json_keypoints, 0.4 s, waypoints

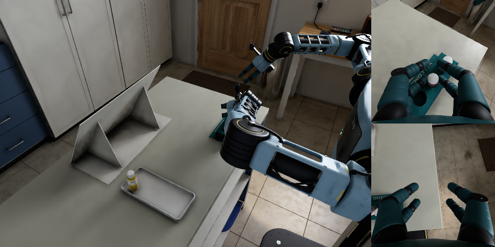R 505 -398 156, 57 -8 -82, -15 -99 0, 54, tips 19 -35 131, 19 35 131, -19 35 131, -19 -35 131. L 497 -187 97, 39 -59 -70, -83 -55 0, 12, tips 19 14 131, 19 -14 131, -19 -16 132, -19 16 132. Base. Camera 269 655 757, 36 -67 -65, -89 -46 -1
{"right": {"points": [436.3, -387.4, 254.3, 510.3, -361.0, 156.3, 499.0, -434.1, 156.1], "thumb": [18.6, -35.1, 131.1], "index": [18.6, 35.1, 131.0], "middle": [-18.6, 35.2, 131.0], "ring": [-18.6, -35.1, 131.1]}, "left": {"points": [449.4, -116.1, 180.8, 483.3, -196.1, 96.5, 510.0, -178.4, 96.6], "thumb": [18.6, 14.2, 130.9], "index": [18.6, -13.9, 130.8], "middle": [-18.6, -16.1, 131.6], "ring": [-18.6, 16.0, 131.6]}, "base": [0.0, 0.0, 0.000]}

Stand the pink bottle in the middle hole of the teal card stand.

{"right": {"points": [436.3, -387.0, 254.5, 510.3, -360.5, 156.5, 499.1, -433.9, 156.2], "thumb": [18.6, -35.3, 131.1], "index": [18.6, 35.4, 131.1], "middle": [-18.6, 35.2, 130.9], "ring": [-18.6, -34.7, 130.8]}, "left": {"points": [449.7, -116.0, 180.0, 473.3, -202.9, 95.7, 520.6, -171.6, 95.8], "thumb": [18.6, 26.2, 130.9], "index": [18.6, -26.9, 130.8], "middle": [-18.6, -0.1, 120.0], "ring": [-18.6, 0.0, 119.9]}, "base": [-0.1, 0.0, 0.000]}
